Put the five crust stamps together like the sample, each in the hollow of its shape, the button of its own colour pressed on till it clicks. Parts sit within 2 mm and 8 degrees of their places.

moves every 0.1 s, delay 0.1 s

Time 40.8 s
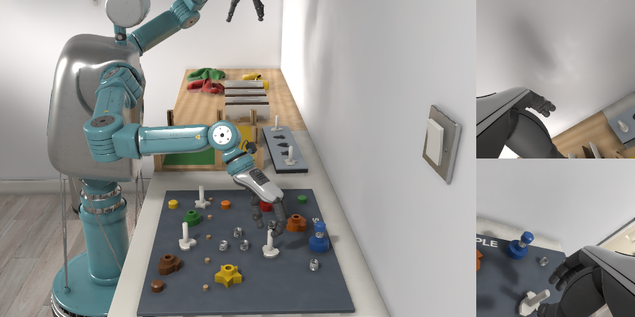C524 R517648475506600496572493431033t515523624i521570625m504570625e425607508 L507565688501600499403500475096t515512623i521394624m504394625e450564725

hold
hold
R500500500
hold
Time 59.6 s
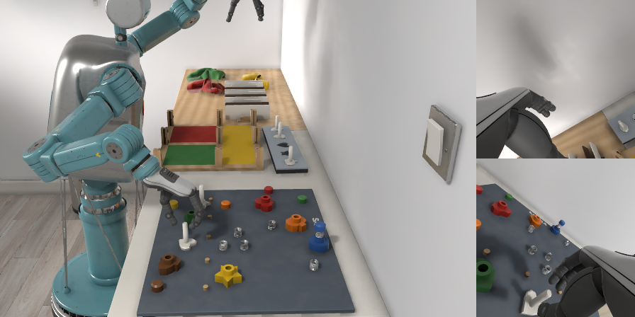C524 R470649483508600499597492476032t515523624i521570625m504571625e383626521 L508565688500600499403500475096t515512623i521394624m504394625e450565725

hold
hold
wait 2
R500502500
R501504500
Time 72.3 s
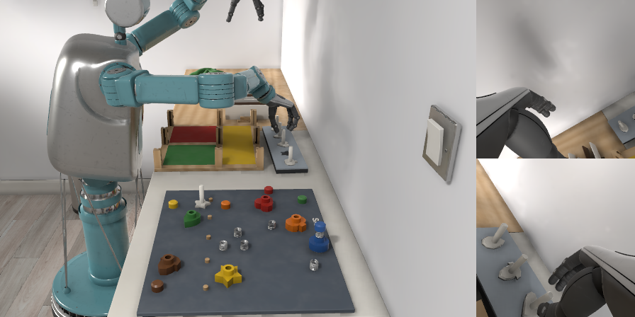C524 R540645632509600503592491538031t516524624i521570626m504570625e487590553 L508565688500600499403500475096t515512623i521394624m504394625e450564725

R501487499
R501493500
hold
hold
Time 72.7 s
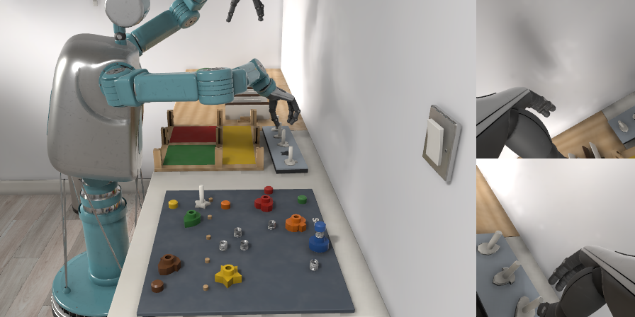C524 R540642632509600503592491538031t516524624i521570626m504570625e486589553 L508565688500600499403500475096t515512623i521394624m504394625e450564725

hold
R498499498
R497496495
R494492490500499500500
R492489486
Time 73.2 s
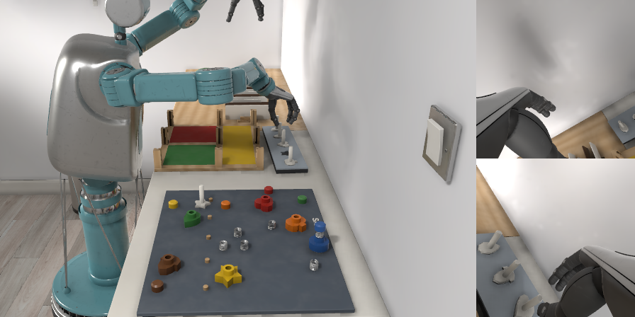C524 R539640630509600503592491539031t516524624i521570626m504570625e485588550 L508565688500600499403500475096t515512623i521394624m504394625e450564725

R488489479500499500500
R484490474500498501500
R478494466500497501500
R474498461500497500500
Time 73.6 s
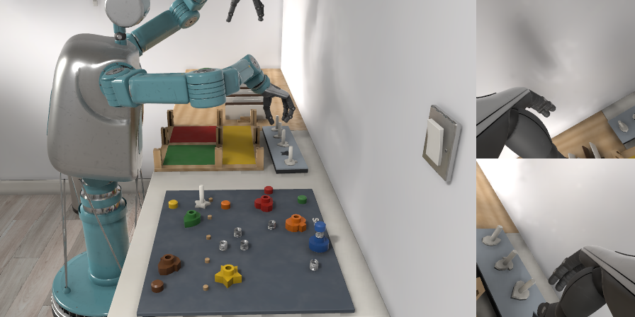C524 R532636619508600504591491541031t516524624i521570626m504570625e479588539 L508565688500600499403500475096t515512623i521394624m504394625e450564725

R471500457500497500500
R471500456500497501500
R473499456500497501500
R475499455500497501500
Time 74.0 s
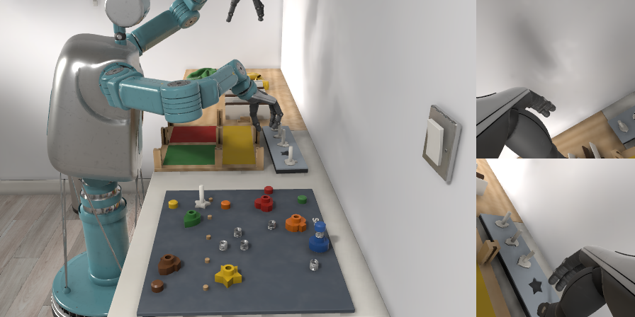C524 R520636601509600504589490545031t516524624i521570626m504570625e463592522 L508565688500600499403500475096t515512623i521394624m504394625e450564725

R473500453500496501500
R471501452500496501500
R471500453500497501500
R471499454500497501500e442521484
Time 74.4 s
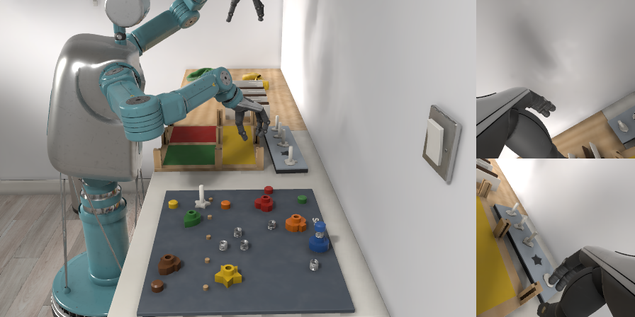C524 R509636581508600505587491549031t516524624i521570626m504570625e439598510 L508565688500600499403500475096t515512623i521394624m504394625e450564725

R473499456499497501500
R474500457499497501500e448523495 Le501501499
R474499458500497501500
R474500460500497501500
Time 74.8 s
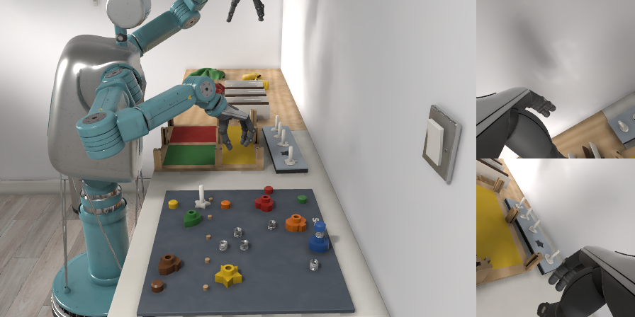C524 R497635564507600505584491553031t516524624i521570626m504570625e416607507 L507565688500600499403500475096t515512623i521394624m504394625e451565725

R476501462500497501500
R478502464500497501500e465516507
R479502466500497500500
R482502469
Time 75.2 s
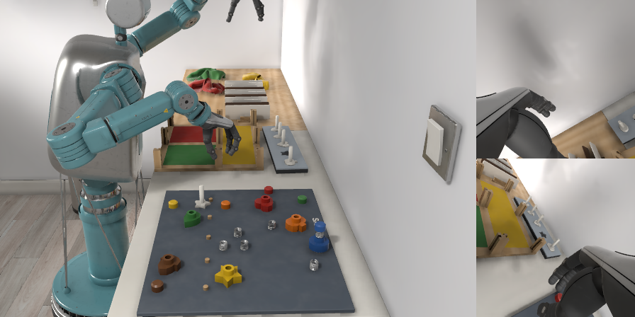C524 R488636549507600506582491557031t516524624i521570626m504570625e401614510 L508565688500600499403500475096t515512623i521394624m504394625e451565725

R484502472499498501500
R485503474
R486507476e485509507
R486510479500499500500
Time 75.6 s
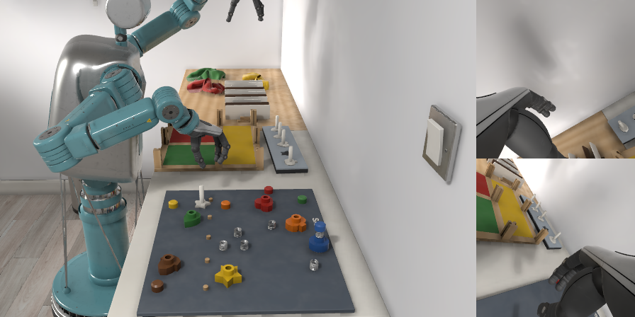C524 R481638537506600506581491558031t516524624i521570626m504570625e393617513 L508565688500600499403500475096t515512623i521394624m504394625e451565725

R488512482
R490512485
R494512490
R497513494
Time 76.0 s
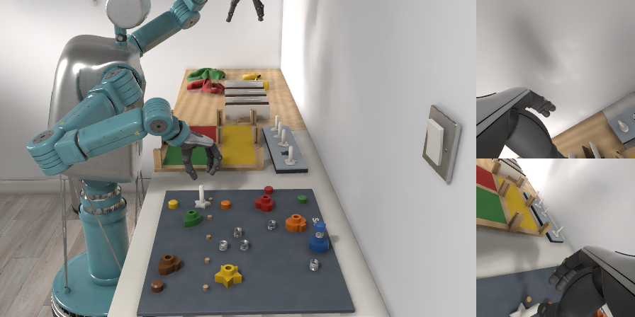C524 R477642531507600506580491559031t516524624i521570626m504570625e388619516 L508565688500600499403500475096t515512623i521394624m504394625e451565725

R498514497
R498513498
R499511499
R500508499
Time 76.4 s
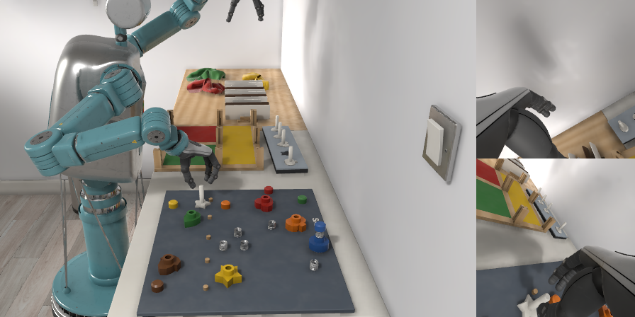C524 R476648530507600506580491559031t516524624i521570626m504570625e386620517 L508565688500600499403500475096t515512623i521394624m504394625e451565725

R500505500
R500503500
hold
hold
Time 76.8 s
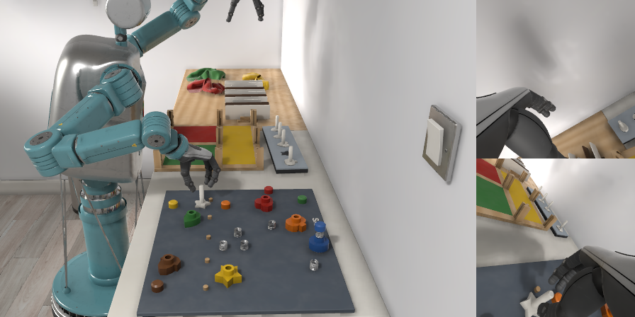C524 R476649530507600506580491559031t516524624i521570626m504570625e386621517 L508565688500600499403500475096t515512623i521394624m504394625e451565725

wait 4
R500499500
hold
hold
hold
R500501501
R500502501
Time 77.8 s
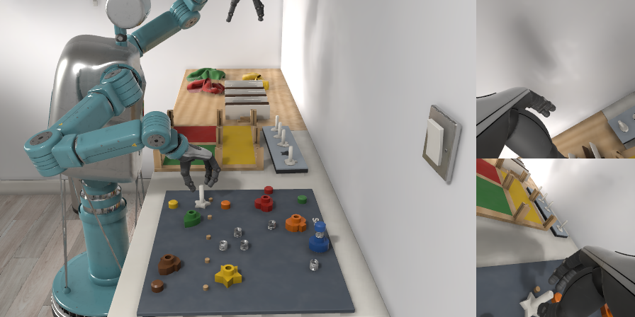C524 R476649530507600506580491559031t516524624i521570626m504570625e386620517 L508565688500600499403500475096t515512623i521394624m504394625e451565725

R501505501e501504501
R501508500
R501509500
R501508499
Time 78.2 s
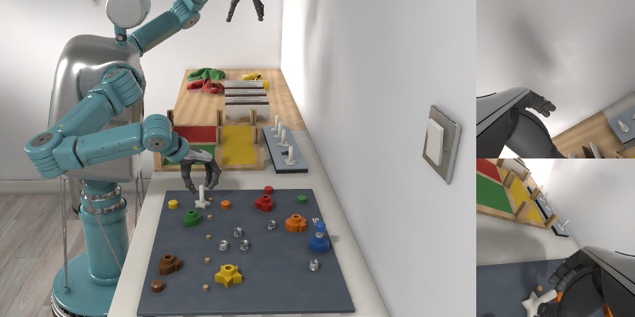C524 R477652530507600506580491559031t516524624i521570626m504570625e386622517 L508565688500600499403500475096t515512623i521394624m504394625e451565725

R501507499
R500505499
R500502500
hold
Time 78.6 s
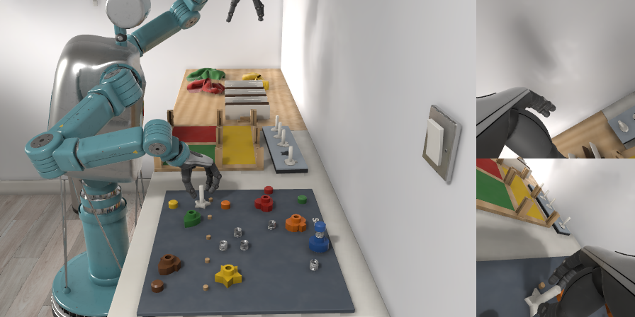C524 R477654530507600506580491559031t516524624i521570626m504570625e386622518 L508565688500600499403500475096t515512623i521394624m504394625e451565725

hold
Rt500505500i500493500m500495500
hold
Ri500493500m500495500
Rt500504500i500493499m500494500
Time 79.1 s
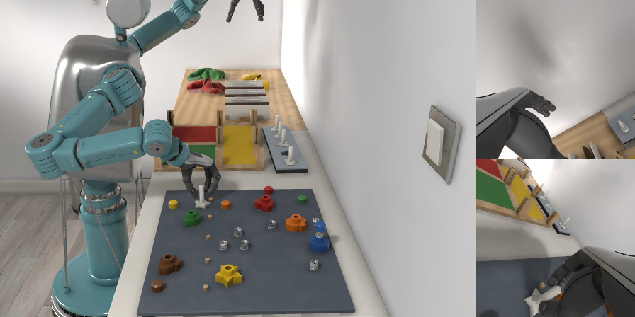C524 R477654530507600506580491559022t516528624i521564626m504565625e386622518 L508565688500600499403500475096t515512623i521394624m504394625e451565725

Rt499504500i500493500m500495500
Ri500494500m500494500
Rt500504500i500494500m500494500
Rt500504500i500493500m500494500
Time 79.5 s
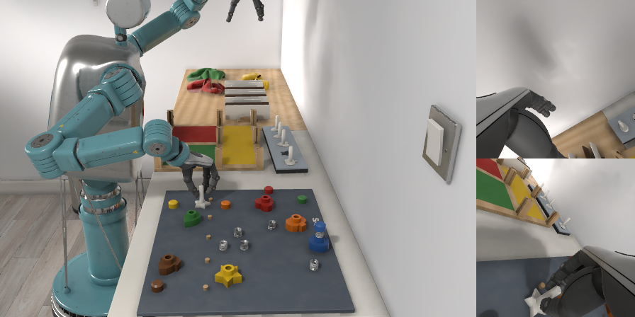C524 R477654530507600506580491559011t515532624i521556626m504559626e386622518 L508565688500600499403500475096t515512623i521394624m504394625e451565725

Rt500505500m500494500
Rt500499500i500499499m500494500
Rt501504499i500495498m501499499
Rt501508497i500493497m501500498
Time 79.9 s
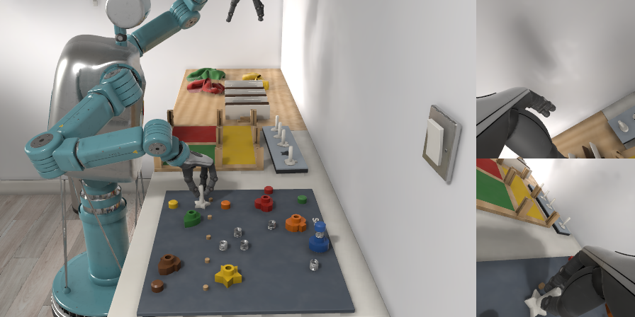C524 R477654530507600506580491559006t515531625i521552626m504552626e386622517 L508565688500600499403500475096t515512623i521394624m504394625e451565725

Rt502514496i500493497m500499498
Ri499495498m500499499
Ri499497498
Rm500498499
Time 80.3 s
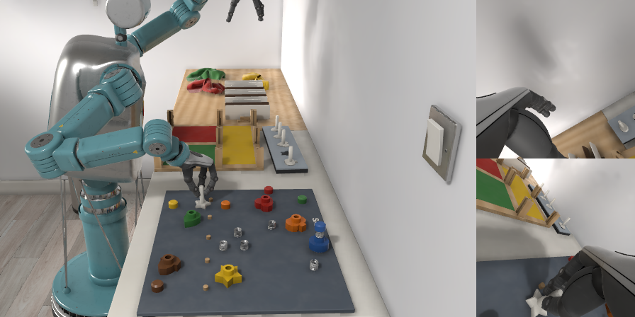C524 R477654530507600506580491559003t513533624i521549625m504554624e386622517 L508565688500600499403500475096t515512623i521394624m504394625e451565725

R500498500
R499494500
R499488501
R499482500t503512497i500498499m501494498
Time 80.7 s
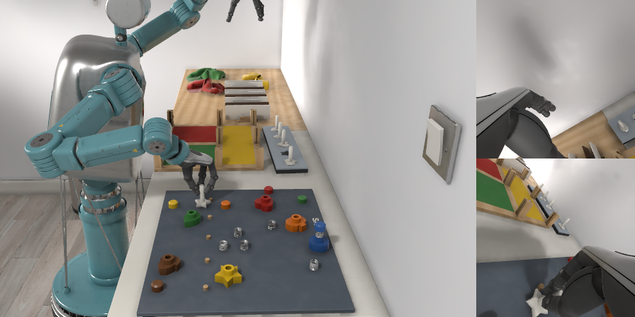C524 R477651530507600506580491559000t516536624i520546624m503555625e386621517 L508565688500600499403500475096t515512623i521394624m504394625e451565725

R501476501t501510497m501491497e506496496
R503470503
R508467508t500509498i500501501
R513466515t500507498i500503501m501494497
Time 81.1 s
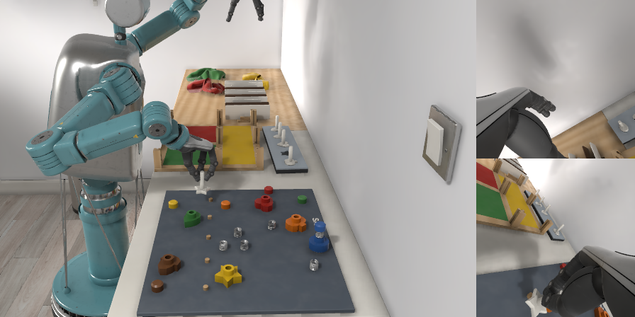C524 R478640532507600506580491559000t516536624i521546624m504554626e390618515 L507565688501600499403500475096t515512623i521394624m504394625e450565725

R520469525e528487487
R524475532i500501500
R529486538499501500500t499506498
R533495542
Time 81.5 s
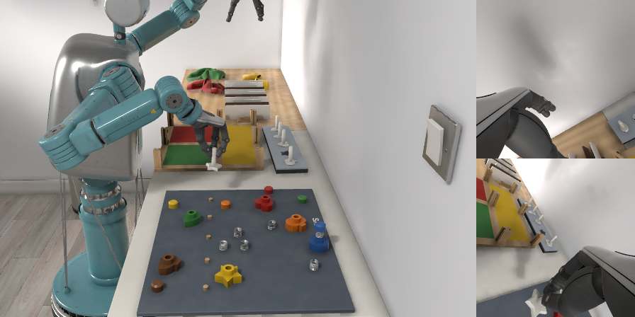C524 R488629544506600505581492558000t516537624i521548625m504556626e403611509 L507565688501600499403500475096t515512623i521394624m504394625e450564725

R534500543499500500500e545483492
R533501542t499508498i500499500m500491496
R533501542
R534500544500501500500t499509497m500491495
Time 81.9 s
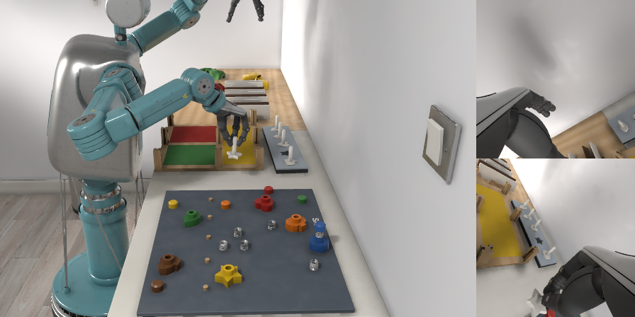C524 R502629562505600504581493559000t516537624i521548625m504555626e422604507 L508565688500600499403500475096t515512623i521394624m504394625e451565725

R534500544499501500500i500498499m501491495
R534501543t498509497
R531501542499500499500m501492496
R528501541t497508497i499495498
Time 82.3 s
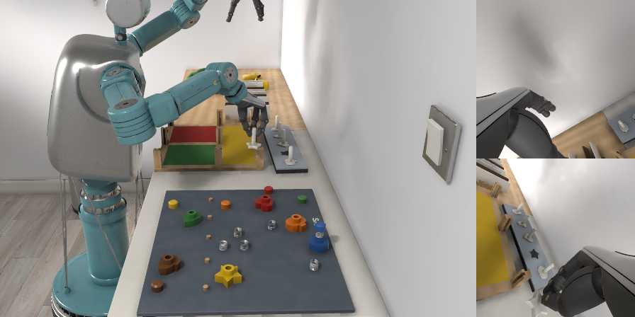C524 R515630580505600502581495558000t517538624i521547624m504555626e445596512 L508565688500600499403500475096t515512623i521394624m504394625e451565725

R528501539e543486522
R528501536
R527500533499501499500
R525501532
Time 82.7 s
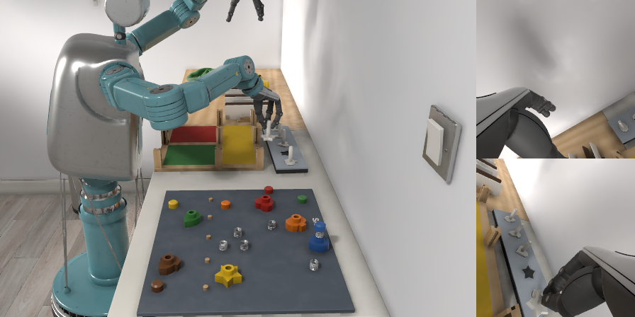C524 R527630595505600501581495558000t516537624i520545624m503555626e462591522 L507565688501600499403500475096t515512623i521394624m504394625e450564725

R524501530e529491526
R522502527500500500500
R519508523t497508498m501491496
R516515520t496507498i500498499m501492496
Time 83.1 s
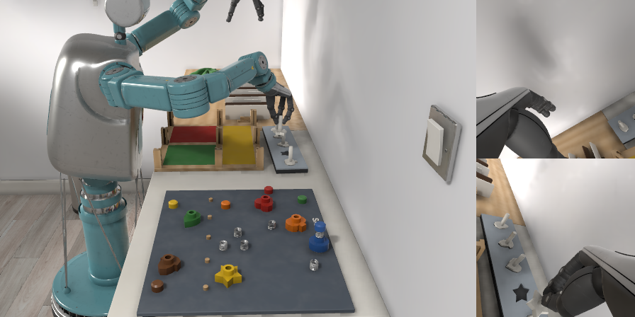C524 R536631607505600501582496558000t516537624i520545624m503554626e473589532 L508565688500600499403500475096t515512623i521394624m504394625e450564725

R514519516t496506498m501493497
R511518514i500499500
R507519511t497505498i500500501m501495497
R505519507t498504499m500495498
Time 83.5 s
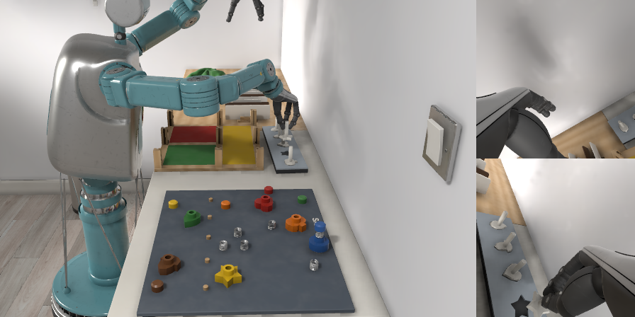C524 R540639613505600501582496558000t515535624i521545624m504554626e478591538 L508565688500600499403500475096t515512623i521394624m504394625e450564725

R503519504
R501518502i500501500m500495498
R500515501
R500512501e502501501
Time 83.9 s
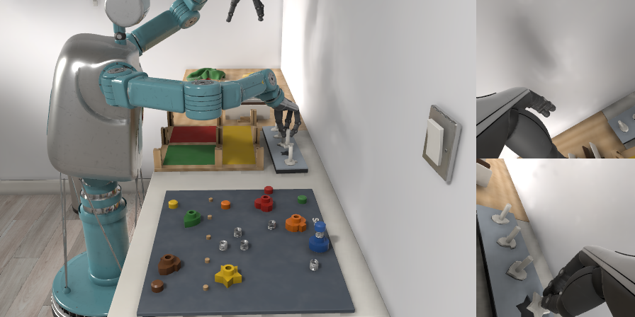C524 R541647614505600501582496558000t515535625i520543623m504554626e479595539 L508565688500600499403500475096t515512623i521394624m504394625e450564725

R500510500
R500508500
R500505499
hold
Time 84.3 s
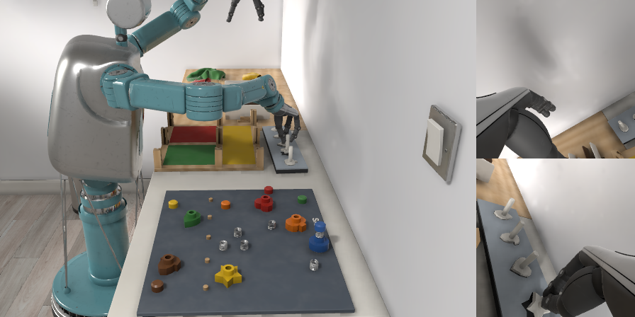C524 R541650614505600501582495558000t515534625i520543623m504554626e480595539 L507565688501600499403500475096t515512623i521394624m504394625e451565725

R501501500499500500500
R501501500
hold
hold
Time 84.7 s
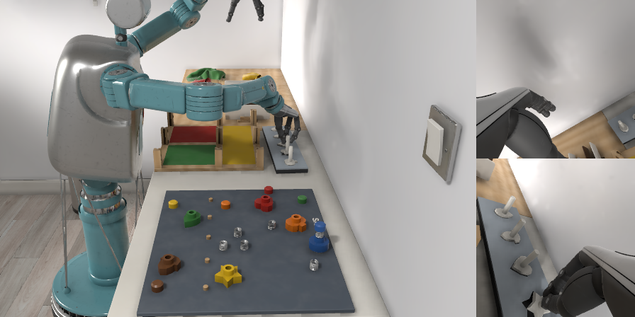C524 R541651614505600500582496558000t515534625i520543623m504554626e480595539 L508565688500600499403500475096t515512623i521394624m504394625e451565725

R500500500501507500500
R500500501502513500500
R500501501502516500500
R500502501501516501500
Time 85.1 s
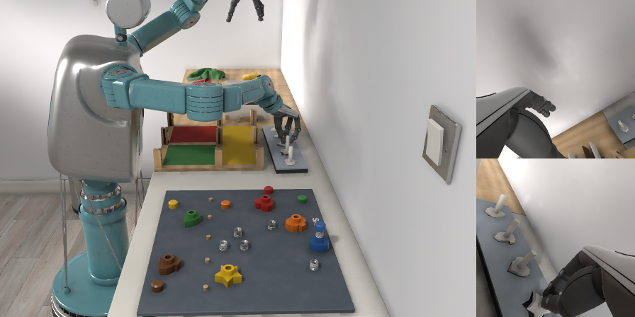C524 R541651614505600501589495545000t515534625i520543623m504554626e480595540 L508565688500600499403500475096t515512623i521394624m504394625e451565725

R500502501501516501500
R500501501501515500500
R500500501501510500500
hold
